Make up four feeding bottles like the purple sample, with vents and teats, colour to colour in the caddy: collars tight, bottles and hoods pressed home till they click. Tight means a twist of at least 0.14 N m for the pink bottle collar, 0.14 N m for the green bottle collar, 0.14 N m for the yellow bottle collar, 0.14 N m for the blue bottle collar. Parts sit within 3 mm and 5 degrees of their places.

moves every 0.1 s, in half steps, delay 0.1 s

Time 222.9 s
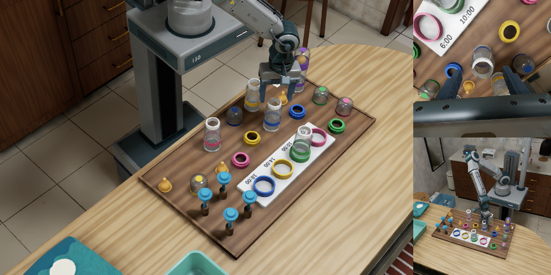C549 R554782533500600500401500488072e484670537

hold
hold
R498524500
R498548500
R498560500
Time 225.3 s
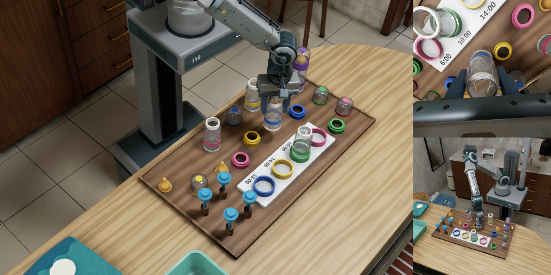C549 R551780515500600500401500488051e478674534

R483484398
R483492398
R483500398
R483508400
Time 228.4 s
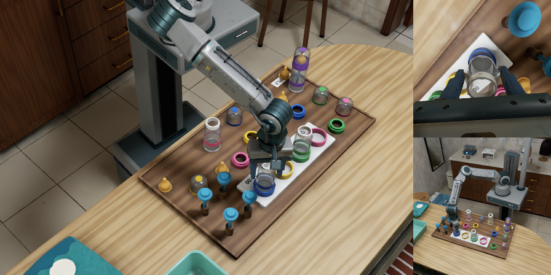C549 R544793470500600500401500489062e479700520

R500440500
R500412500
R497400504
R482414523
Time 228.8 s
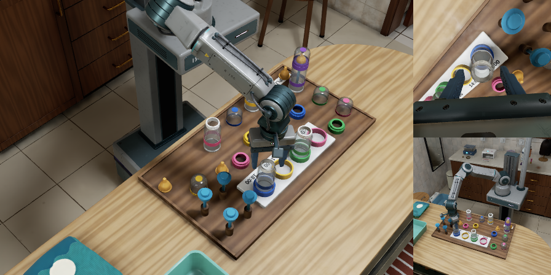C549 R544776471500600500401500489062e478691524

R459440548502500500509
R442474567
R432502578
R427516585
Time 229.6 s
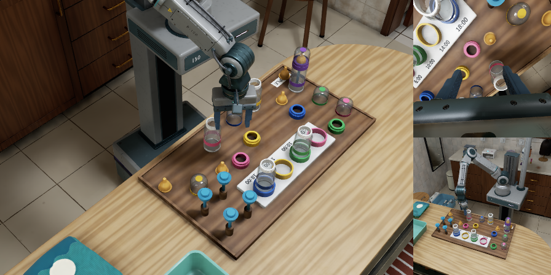C549 R517774502500600500401500488071e453672544

R445534562
R462534544
R478530525
R490516510
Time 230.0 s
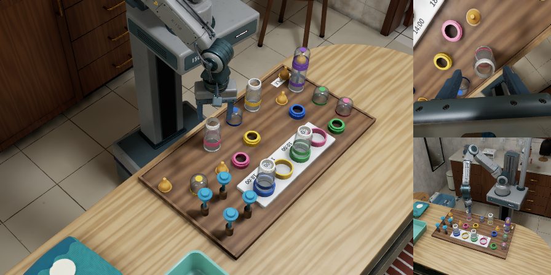C549 R508782512500600500401500489071e448670548

R497504504
hold
hold
R500524498
R500550500
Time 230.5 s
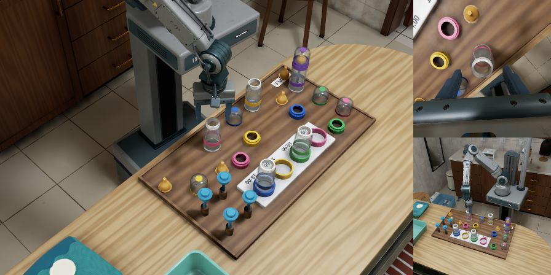C549 R508783512500600500401500489071e448671547

R500560500
R500556500500500500489
R500540500
R500524500
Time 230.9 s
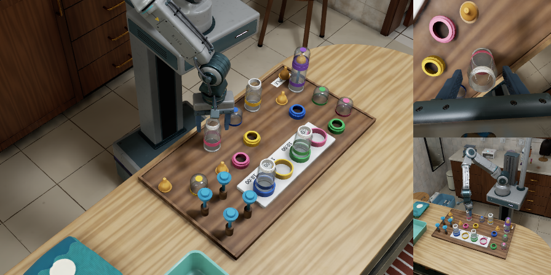C549 R508795512500600501401500489060e449678541

hold
R500502500
hold
R500500500500500500480
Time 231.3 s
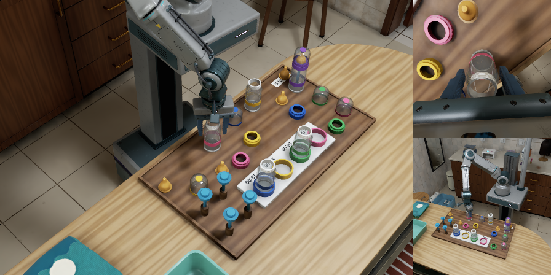C549 R507797512500600501401500489060e449678540

hold
hold
hold
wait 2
R504474501
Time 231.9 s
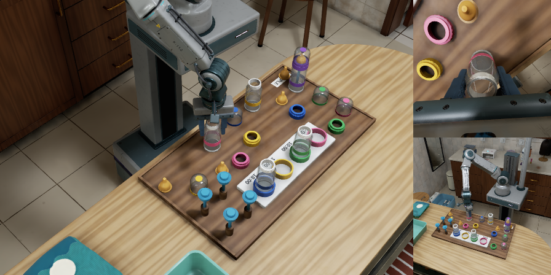C549 R507797512500600501401500489051e449678540

R512448500
R534430502
R554424503
R570428504500500500500
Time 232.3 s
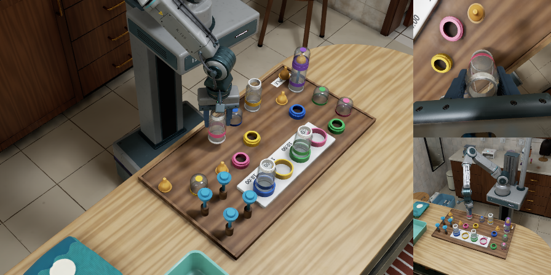C549 R514783512500600500401500489051e452671545

R581436504
R586444505
R590450505
R592456506
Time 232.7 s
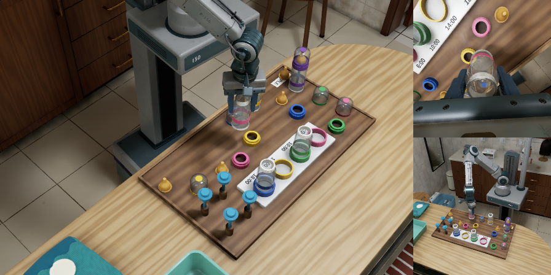C549 R532771513499600500401499489051e463667544

R595462504
R597472504
R601478505
R601486505
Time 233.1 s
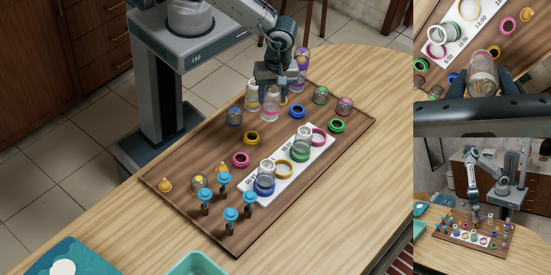C549 R553764515499600500401499489051e478668539

R601496505
R600512507
R596528506
R584550504
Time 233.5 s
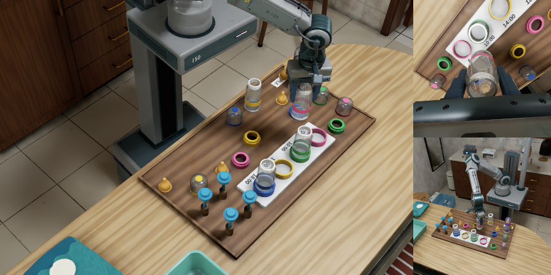C549 R575766516499600501401499489051e495674533

R568566504
R546576502
R528576501
R512560500
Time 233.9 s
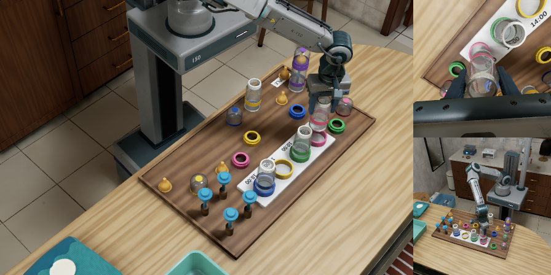C549 R586782517499600501401499489051e508685528

R504540501
R500520500
hold
R498500500
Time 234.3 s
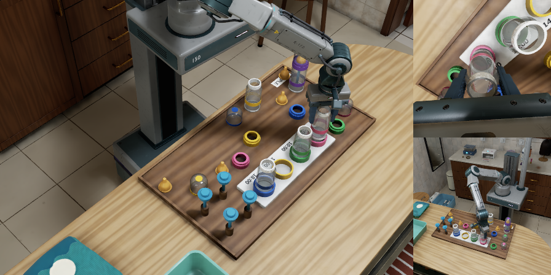C549 R587787517500600500401500489051e509688527

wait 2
R500502500
R498504500e495512493
R498510500e494520489
R500516500e496522489
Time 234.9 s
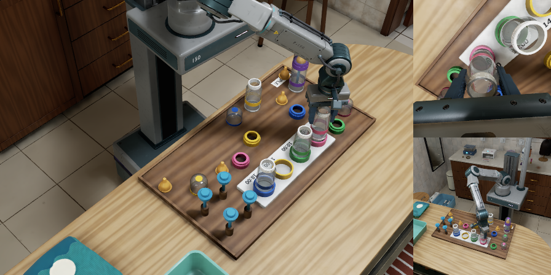C549 R586788517500600500401500489051e508690526

R502520500e501518492
R500520500e503514494
R500516500e503508496
R500512502e503508496
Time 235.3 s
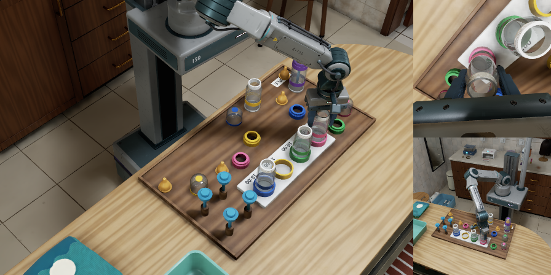C549 R587792517500600500401500489051e509693524

hold
R500502500
hold
hold
R500500500500500500511
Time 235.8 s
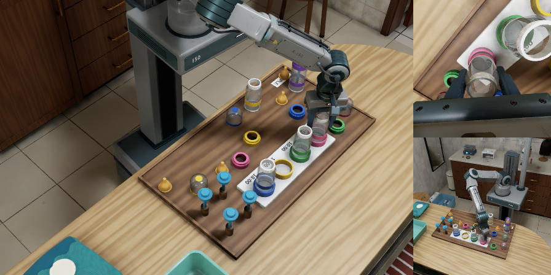C549 R587793517500600500401500489051e509694524

R500498500
hold
hold
hold
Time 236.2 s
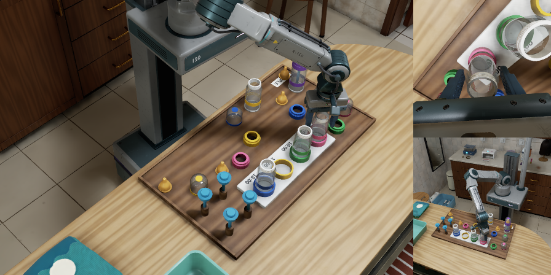C549 R587793517500600500401500489062e509693524

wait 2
R500472500
R500444500
R500420500
R498408502
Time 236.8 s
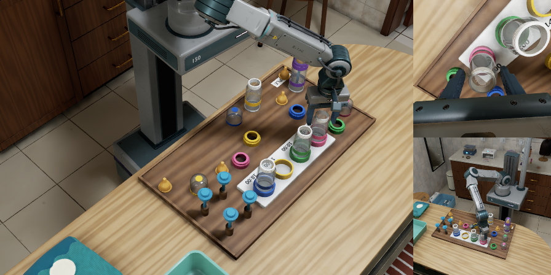C549 R587785517500600500401500489062e506688526

R484414513
R465432528500500500509
R444464545
R429492557
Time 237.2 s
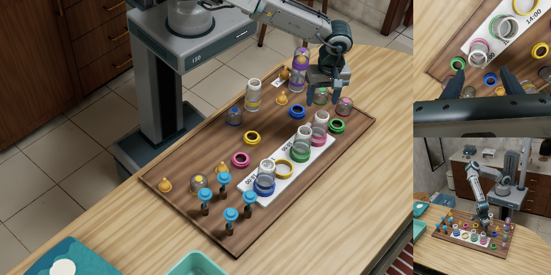C549 R581768521500600500401500489071e498677532

R422508564
R420514564
R420518564
R422522564
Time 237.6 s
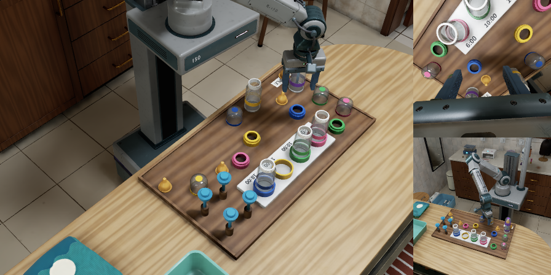C549 R564770534500600500401500489071e486668538

R424526564
R425528560e461478526
R432530555
R441532547
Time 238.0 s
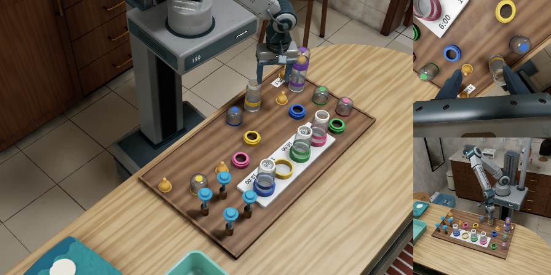C549 R548776548500600500401500489071e478662544

R460530534
R476526520
R488516508
hold
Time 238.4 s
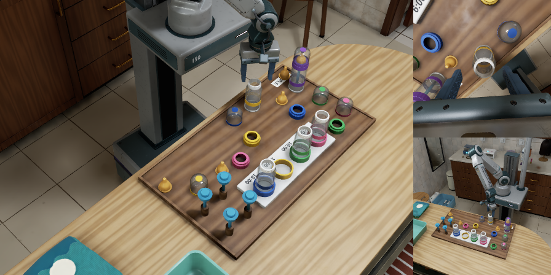C549 R540782554500600500401500489071e478661545

hold
hold
R500524500
R500550500
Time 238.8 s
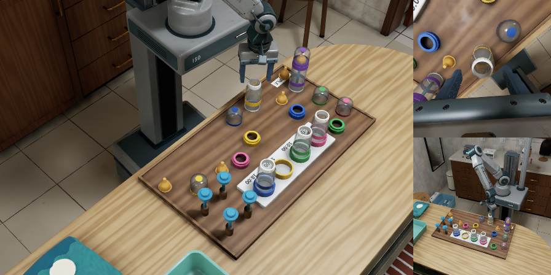C549 R540784554500600500401500489071e479662544

R500560500
R498554500500500500489
R498540502
R500524500
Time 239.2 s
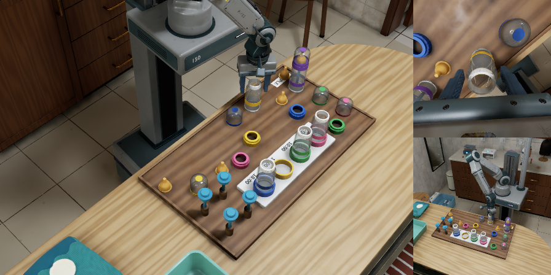C549 R540796554500600500401500488060e485669537

R500510500
hold
hold
R500500500500500500480
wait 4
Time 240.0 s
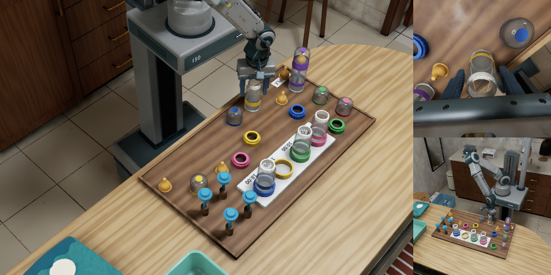C549 R540797554500600500401500489060e486670536

hold
hold
hold
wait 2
R500474500
